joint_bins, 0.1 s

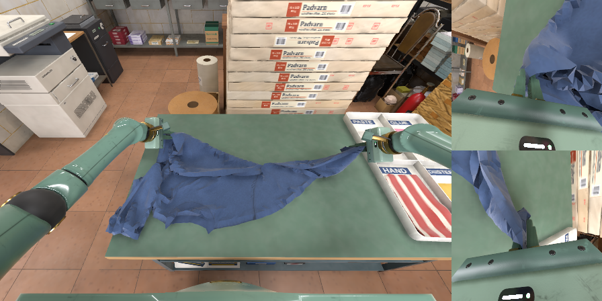R joints 54 61 -69 66 105 -44 -88, 564 -480 944, 54 18 -82, 84 0 55, 3. L joints 45 28 -43 61 72 -48 -75, 653 228 926, 61 -36 -71, -76 0 -65, 7. Torso joints 438. Base. Head 0 50. Camera 113 0 1470, 64 0 -77, 0 -100 0

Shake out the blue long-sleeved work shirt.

127 127 129 126 129 129 125 10 128 127 128 125 129 130 125 13 128 128 128 128 128 128
